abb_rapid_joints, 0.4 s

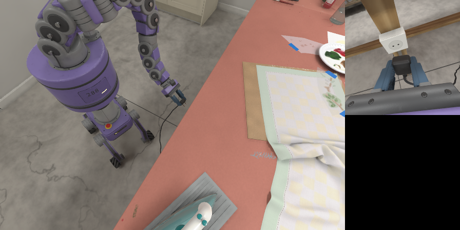R joints -45 26 -27 29 68 -15 -151, 422 347 688, 77 15 -62, 16 -99 -3, 35. Torso joints 64. Base. Camera 778 -63 1499, -35 33 -88, 68 74 1
MoveAbsJ [-44.7,25.5,-27.1,29.0,67.7,-15.1,-150.9], vmax, fine, tool0;
g_MoveTo 35.0;
Set_torso [64.4];
Set_base [0.0,0.0,0.0];

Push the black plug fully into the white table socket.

MoveAbsJ [-42.3,30.6,-23.6,26.7,67.8,-23.4,-160.0], vmax, fine, tool0;
g_MoveTo 0.0;
Set_base [0.0,-0.2,0.0];
